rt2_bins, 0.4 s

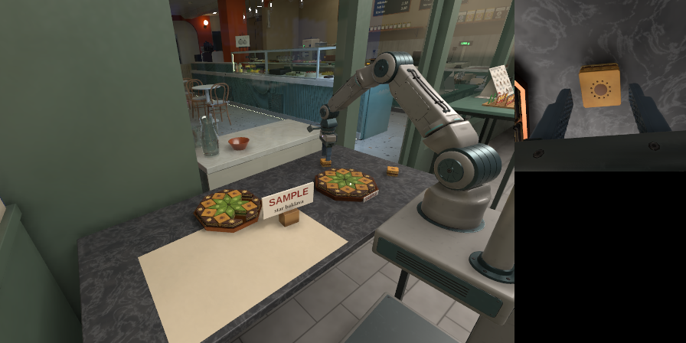R 632 -152 911, 0 1 -100, 82 -57 0, 58. Base. Camera -89 812 1415, 72 -53 -44, -61 -79 -6

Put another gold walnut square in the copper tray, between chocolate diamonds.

0 128 127 119 128 128 127 121 128 128 128
